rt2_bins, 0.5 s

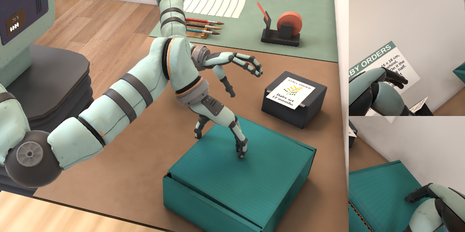R 580 -115 103, 3 2 -100, 97 -23 3, 79, tips 13 -7 103, 17 80 106, 3 90 105. L 596 108 105, 77 -25 -58, -60 1 -80, 78, tips 13 6 105, 18 -84 105, 3 -85 105. Base. Camera 657 -693 642, -22 74 -63, 96 28 0

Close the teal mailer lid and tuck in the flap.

0 128 128 128 128 128 128 8 129 128 128 128 129 128 128 129 128 130 140 114 148 94 135 9 128 128 128 128 128 128 128 128 128 128 128 128
